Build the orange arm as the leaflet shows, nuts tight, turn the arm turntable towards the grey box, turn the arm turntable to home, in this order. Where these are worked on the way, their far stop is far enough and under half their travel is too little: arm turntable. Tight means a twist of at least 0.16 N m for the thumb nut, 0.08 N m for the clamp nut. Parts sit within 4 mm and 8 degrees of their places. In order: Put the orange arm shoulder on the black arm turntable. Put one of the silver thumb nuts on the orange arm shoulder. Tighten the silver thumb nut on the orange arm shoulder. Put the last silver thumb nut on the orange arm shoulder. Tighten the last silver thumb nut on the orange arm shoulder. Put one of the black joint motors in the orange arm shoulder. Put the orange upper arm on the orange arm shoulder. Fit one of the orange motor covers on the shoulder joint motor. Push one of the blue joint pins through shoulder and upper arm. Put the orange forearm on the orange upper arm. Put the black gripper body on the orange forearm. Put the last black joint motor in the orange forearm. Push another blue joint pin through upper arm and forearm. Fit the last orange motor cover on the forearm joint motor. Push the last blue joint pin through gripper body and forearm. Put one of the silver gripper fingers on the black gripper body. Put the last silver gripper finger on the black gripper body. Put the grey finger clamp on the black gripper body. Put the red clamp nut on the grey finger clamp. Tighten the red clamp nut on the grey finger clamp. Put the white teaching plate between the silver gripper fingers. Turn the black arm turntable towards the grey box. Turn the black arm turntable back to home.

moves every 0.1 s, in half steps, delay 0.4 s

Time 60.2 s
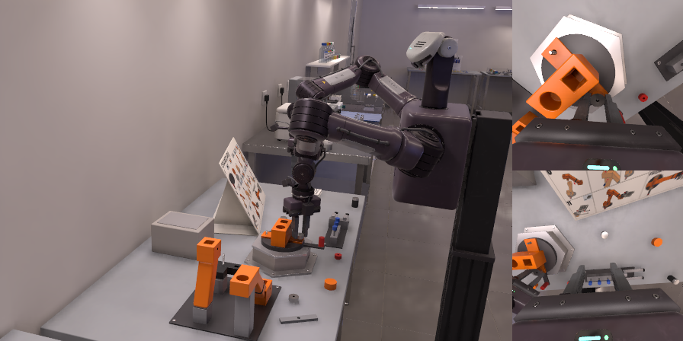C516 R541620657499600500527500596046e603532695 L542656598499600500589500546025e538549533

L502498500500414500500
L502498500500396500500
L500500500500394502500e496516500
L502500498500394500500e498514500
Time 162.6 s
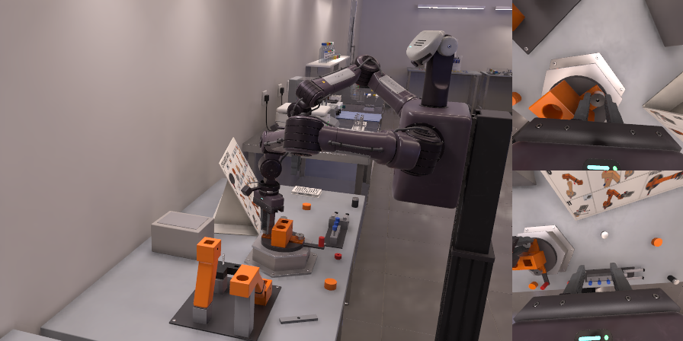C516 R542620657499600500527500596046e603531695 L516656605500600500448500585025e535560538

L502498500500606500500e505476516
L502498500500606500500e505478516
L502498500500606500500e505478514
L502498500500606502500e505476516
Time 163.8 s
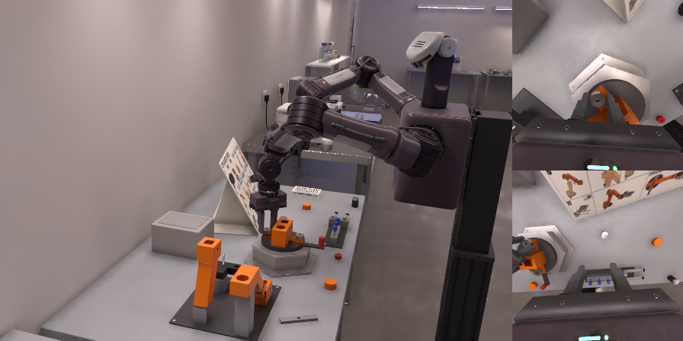C516 R541621657499600500527500596046e603531695 L516656605499600501589500546031e537549542

L502498498500394500500
L500498498500394500500e494522496
L502500498500394500500e496520498
L502498500500396500500e496524498
L504500498500394500500e496526498
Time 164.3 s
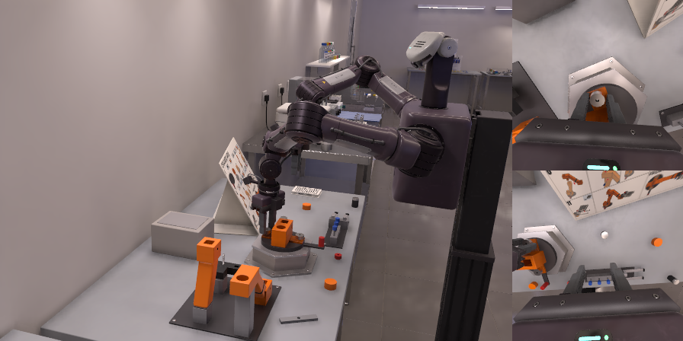C516 R542620657499600500527500596046e603531695 L516656605499600500560500580031e536552541

L502498500500402500500
L502500500500440500500
L502498500
hold
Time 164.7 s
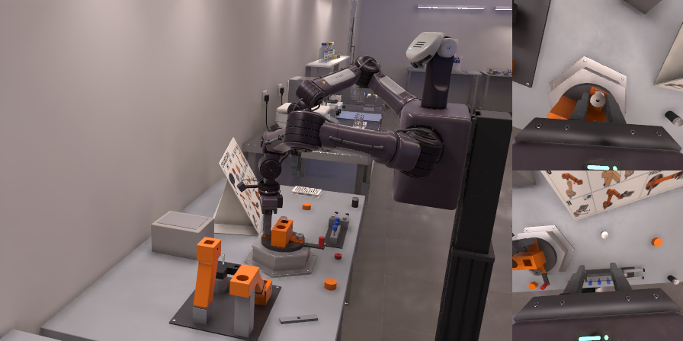C516 R542621657499600500527500596046e603532695 L516656605500600500482500598031e536557539

L502498500500500500491
hold
hold
hold
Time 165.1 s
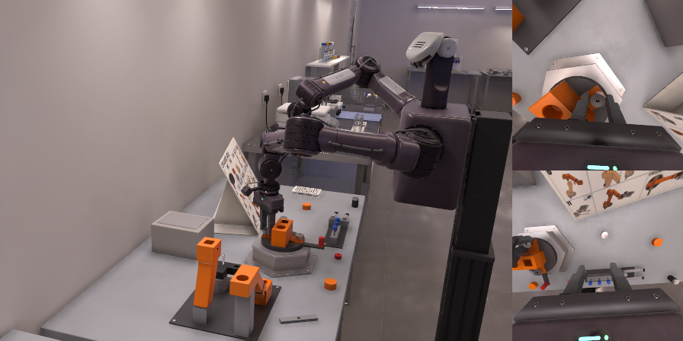C516 R541620657499600500527500596046e604532695 L516656605500600500448500585031e535560538

L502498498500508500500
L502498500500546500500
L502498500500586500500
L504498500500602502500e503476512
L504498500500606502500e503474514
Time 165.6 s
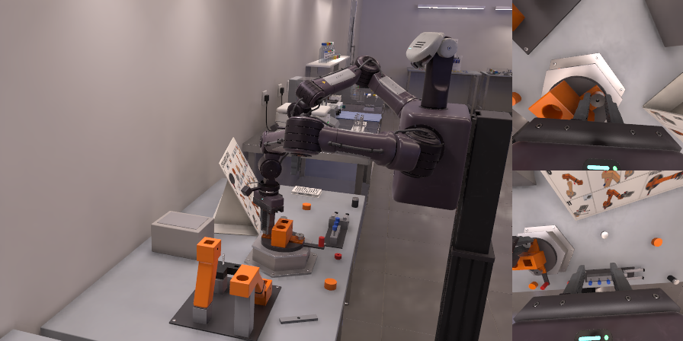C516 R541620657499600500527500596046e603532695 L516656605500600500448500585026e535560538

L504498500500606500500e503478514
L504498498500606500500e503478514
L504498498500606500500e505478516
L504498498500598500515
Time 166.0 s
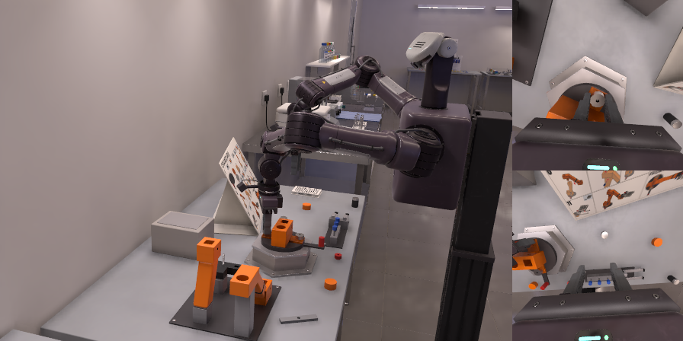C516 R541620657499600500527500596046e603532695 L516656605499600500500500600025e536557539

L502498498500560500506
L502498498498520500500
hold
L502498498500492500500
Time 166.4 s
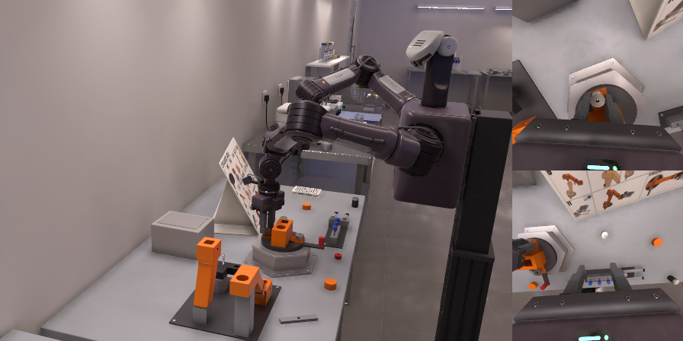C516 R541621657499600500527500596046e603531695 L516656605499600501573500568025e537551541

L504498500502454500500
L502500500500414500500
L502500498500396500500
L500498500500394500500e494522496
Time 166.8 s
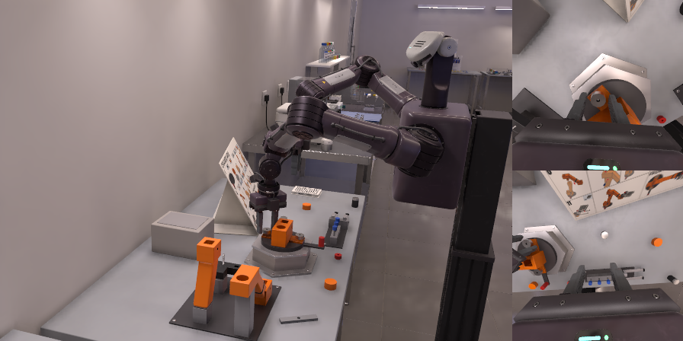C516 R541620657499600500527500596046e603531695 L516656605499600500589501546035e537549542

L502498500500394500500e496520498
L502498500500394500500e496524498
L504500498500394500500e496526496
L502498498500402500500e496522498
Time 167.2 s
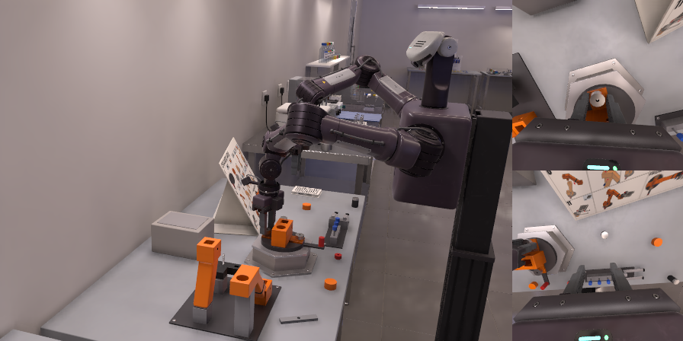C516 R542620657499600500527500596046e603531695 L516656605499600500551500586031e536554540

L502498498500440500500
hold
L502500500500498500500
L502498500500500500491
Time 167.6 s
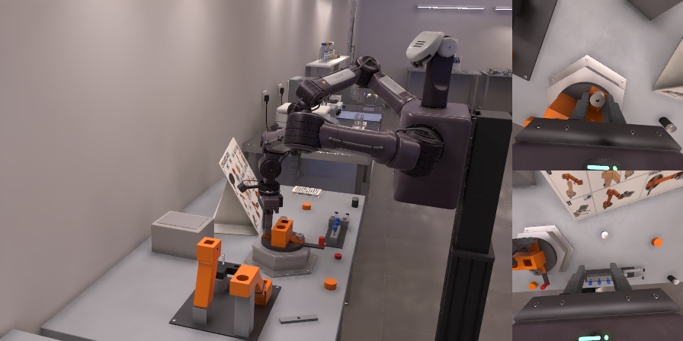C516 R542620657499600500527500596046e603531695 L516656605499600500472500596031e535558538

hold
L502498500
hold
hold
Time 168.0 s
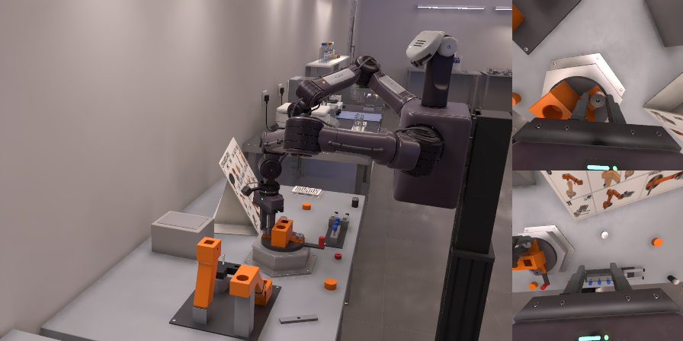C516 R541621657499600500527500596046e603531695 L516656605500600500448500585031e535560538

hold
L502500500500508500496
L504500500500546500500
L502500500500586500500
L502500500500602502500e503478512
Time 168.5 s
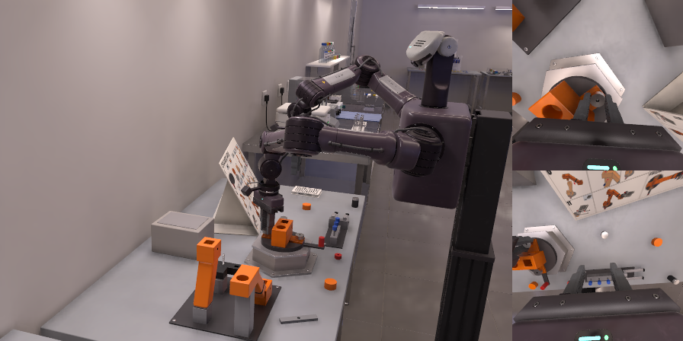C516 R542620657499600500527500596046e603531695 L516656605500600500448500585026e535560538

L502500498500604502500e505474512
L502500498500606500500e503478514
L502500498500606500500e503480514
L502500498500606500500e505478516
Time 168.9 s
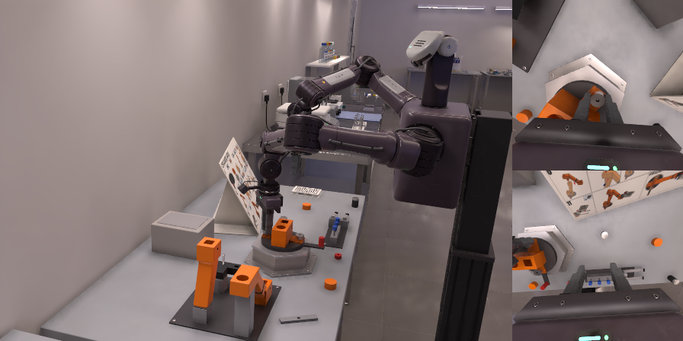C516 R541620657499600500527500596046e603531695 L516656605500600500480500598025e535558539

L502500498500598500514
L502500498500560502506
L502500498500520502500
hold
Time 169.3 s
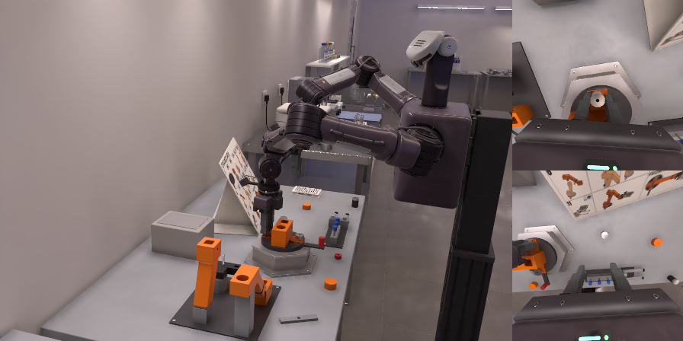C516 R541620657499600500527500596046e603531695 L516656605499600500558500582025e536552541

hold
hold
hold
L502498500
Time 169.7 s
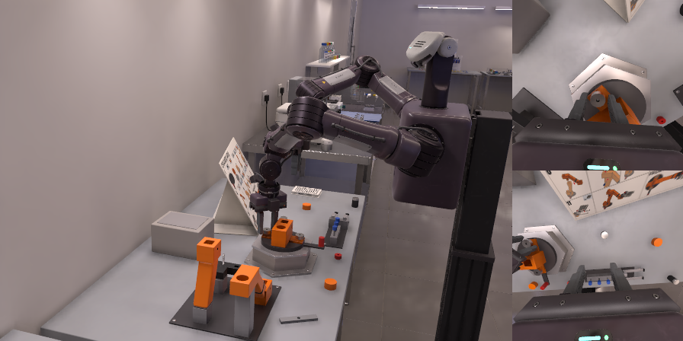C516 R541621657499600500527500596046e603531695 L516656605499600501589501546039e537549542

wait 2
L502498500500454500500
L502498500500410500500
L502498498500396500500
L502498498500394500500e494524496
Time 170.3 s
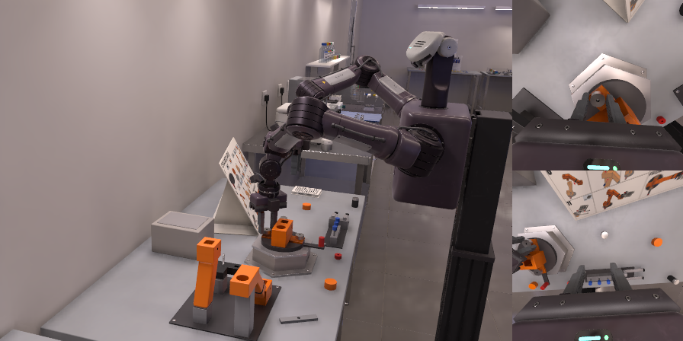C516 R541620657499600500527500596046e603531695 L516656605499600501589501546031e537549542

L502500498500394500500e496522498
L502500500502394500500e496522498
L502498500500394500500
L502496500500402500500
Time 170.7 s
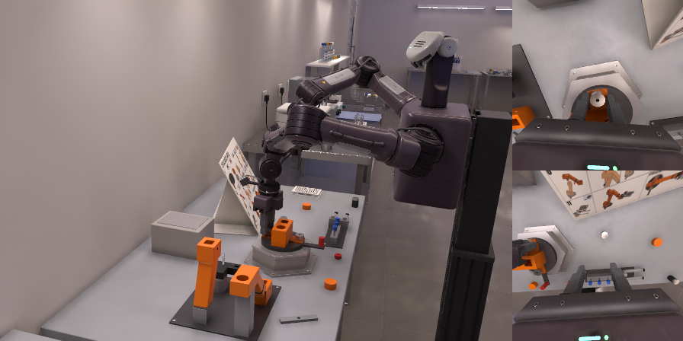C516 R541620657499600500527500596046e603531695 L516656605499600500542500591031e536554540

L502500500500440500500
L502500498
hold
L502498500500500500491
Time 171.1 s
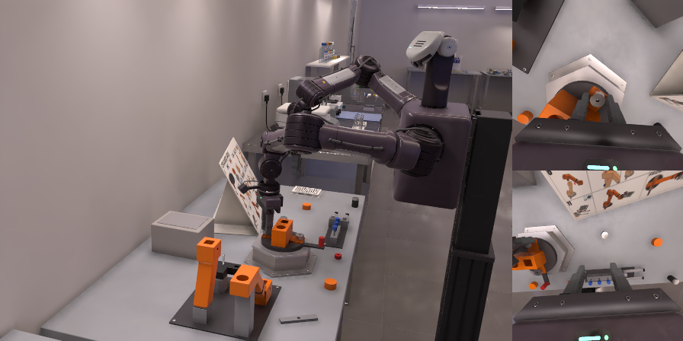C516 R541620657499600500527500596046e603531695 L516656605499600500463500593031e535558539

hold
hold
hold
L502498500500508500500
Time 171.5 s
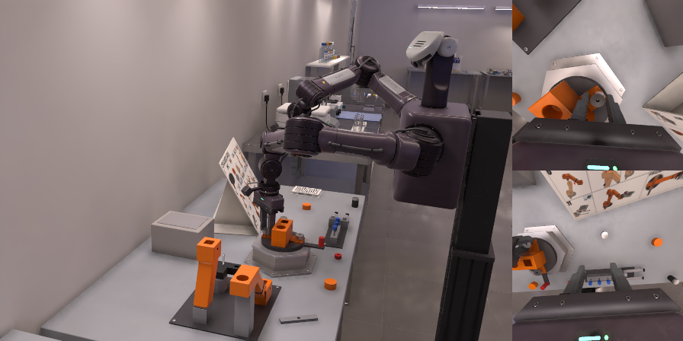C516 R541621657499600500527500596046e603531695 L516656605499600500448500585031e535560538

L502498500500546500500
L502498500500586500500
L502498500500604500500e503476512
L502498500500606500500e503474514
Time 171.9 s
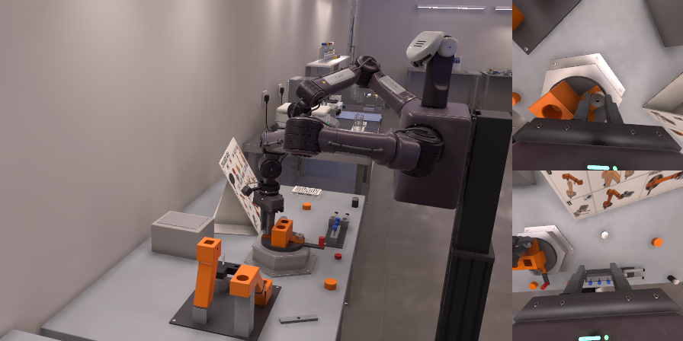C516 R542620657499600500527500596046e603531695 L516656605500600500448500585026e535560538

L502498500500606502500e503476512
L502500498500606502500e505478512
L502500498500606500500e505478514
L502500498500598500515
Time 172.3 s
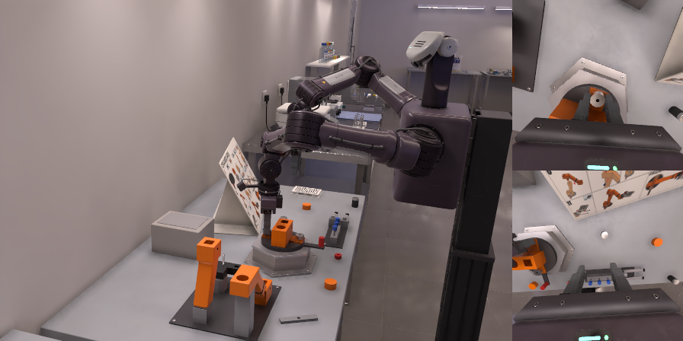C516 R542620657499600500527500596046e603531695 L516656605500600500511500599025e535557539

L502500498500560500506
hold
L502500498500502500500
L502498500500492500500
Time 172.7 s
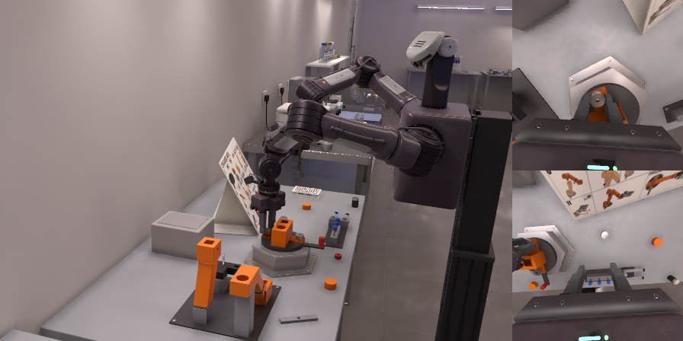C516 R542620657499600500527500596046e603531695 L516656605499600501579500561025e537551541

L504498500500454500500
L504498500500414500500
L502498498500398500500
L500498498500394500500e496522498
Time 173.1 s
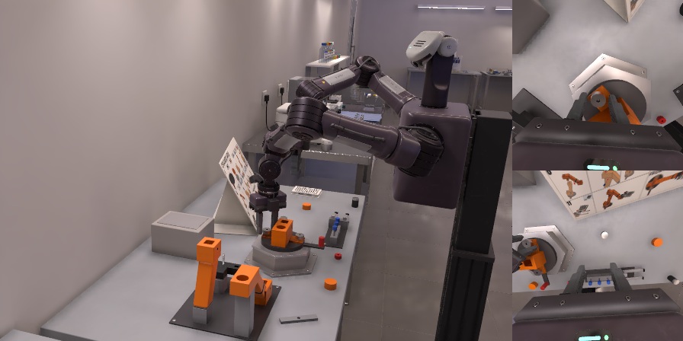C516 R541621657499600500527500596046e603531695 L516656605500600501588500547040e537550542

L500500498500394500500e496520500
L502498500500394500500e496524498
L504498500500394500500e496524498
L504500500500402500500
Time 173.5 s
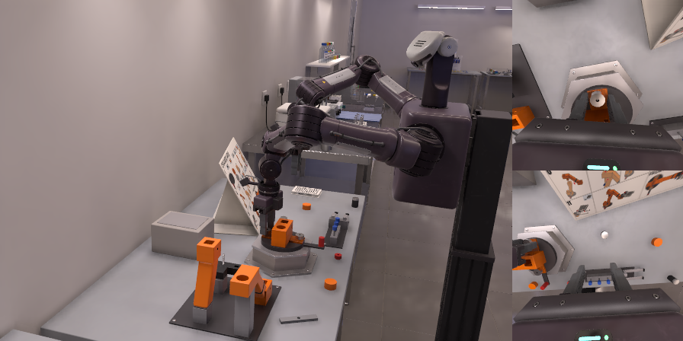C516 R542620657499600500527500596046e603531695 L516656605500600500542500591031e536554540

L502498500500440500500
hold
L502498500500498500500
L502498498500500500491
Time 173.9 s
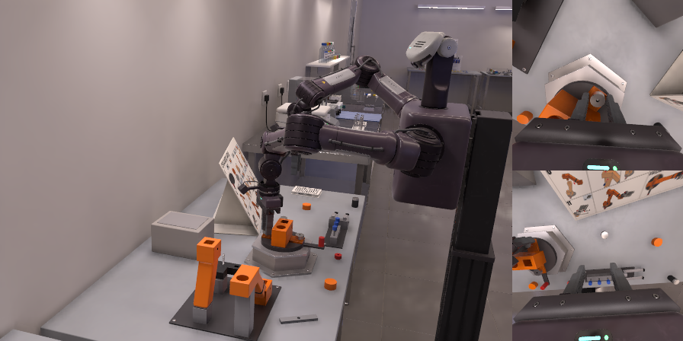C516 R542620657499600500527500596046e603532695 L516656605500600500463500593031e535559538

hold
hold
hold
L502500500500508500500
L504500500500546500500
